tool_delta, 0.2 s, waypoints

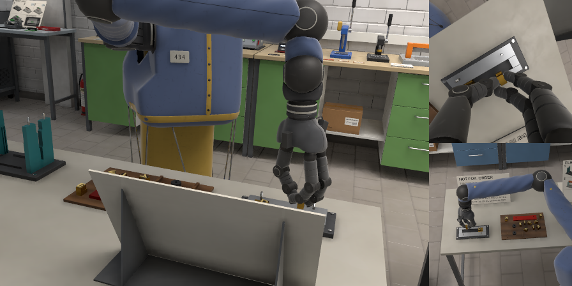R 198 409 802, 8 100 -3, 62 -7 -78, 0, tips 0 -14 177, 15 15 179, -15 -2 168. Base. Camera 1358, 2 35 94, 100 -4 0

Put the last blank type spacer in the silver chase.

R503500500500500500501t500508497i500493498m500498499 B500500500
